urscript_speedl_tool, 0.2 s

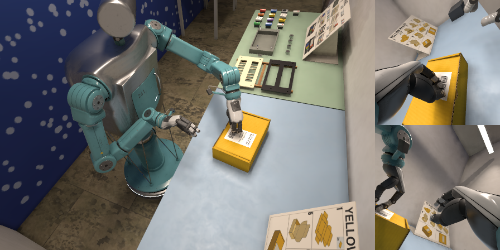R -50 663 531, 76 42 -49, 26 -89 -36, 23, tips 15 39 124, 21 82 128, 5 72 126. L 116 720 589, 0 100 2, -24 -2 97, 6, tips 15 -36 124, 21 -57 126, 4 -57 125. Base. Camera 1590, -8 75 65, 99 11 0

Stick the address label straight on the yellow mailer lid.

speedl(in_tool([0.000, 0.000, 0.000, 0.00, 0.00, 0.00]), a=5) # right
rq_move(193) # right
set_thumb([0.000, 0.000, 0.000]) # right
set_index([0.000, 0.000, 0.000]) # right
set_middle([0.000, 0.000, 0.000]) # right
speedl(in_tool([-0.021, -0.045, -0.032, 0.00, 0.00, 0.00]), a=5) # left
rq_move(237) # left
set_thumb([0.000, 0.000, 0.000]) # left
set_index([0.000, 0.000, 0.000]) # left
set_middle([0.000, 0.000, 0.000]) # left
set_base([0.000, 0.000, 0.00])
